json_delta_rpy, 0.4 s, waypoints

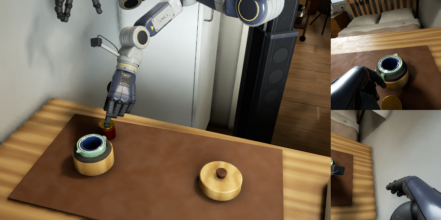R 555 9 310, 2 7 -100, 90 44 5, 96, tips 15 -12 123, 21 106 124, 4 106 125, -13 107 122, -28 104 102. L 534 232 87, 40 -5 -91, -13 -99 0, 41, tips 15 -8 125, 15 -86 125, 6 -44 75, -10 -40 66, -21 -39 60. Camera 583 1025 676, -22 -78 -59, -96 27 0

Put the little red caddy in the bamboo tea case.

{"right": {"position": {"x": 0.1, "y": 0.1, "z": -0.1}, "rotation": {"roll": 0.0, "pitch": -0.1, "yaw": 0.0}}, "left": {"position": {"x": 1.2, "y": 0.1, "z": -28.2}, "rotation": {"roll": -0.1, "pitch": -0.5, "yaw": 0.5}, "thumb": {"thumb_x": 0.1, "thumb_y": 1.0, "thumb_z": -0.1}, "index": {"index_x": 0.0, "index_y": -0.4, "index_z": 0.0}, "middle": {"middle_x": 0.0, "middle_y": -0.2, "middle_z": -0.3}, "little": {"little_x": -0.3, "little_y": 0.0, "little_z": -0.5}}}
